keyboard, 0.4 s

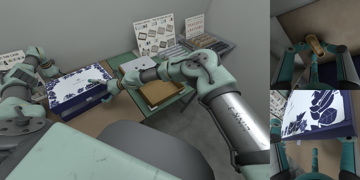R -192 512 378, -78 60 16, 58 80 -13, 116, tips 0 -99 138, 40 28 147, -44 26 147. L -555 589 526, -1 100 2, 70 0 71, 31, tips 0 25 147, 18 -13 145, -18 -13 145. Base. Head 22 52. Camera 606, 0 80 61, 100 0 0

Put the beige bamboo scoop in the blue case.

L> d1 r42 w1 x15 index 2 2 0 middle -3 0 1
